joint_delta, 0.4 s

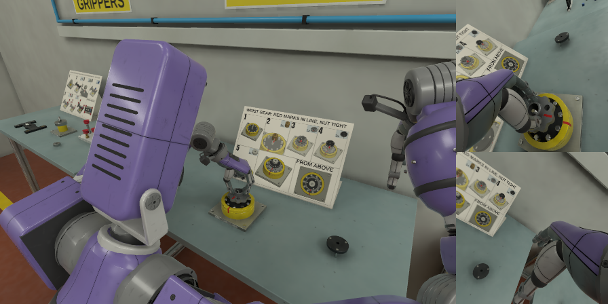R joints 155 61 -75 87 -94 99 -154, 527 -340 1170, 0 0 -100, 100 0 0, 96, tips 15 -12 123, 21 106 124, 4 106 125, -13 107 122. L joints 129 45 -82 109 86 -64 18, 530 59 948, 0 0 -100, -66 75 0, 24, tips 15 -28 124, 24 -67 125, 6 -66 125, -10 -43 56. Torso joints 305. Base. Camera -48 -334 1463, 71 53 -47, 59 -81 -2

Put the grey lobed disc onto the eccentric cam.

R500500500500500500500500t500500500 L500503501507499499504486t501482495i499509498m500508497r500500500 B500500500
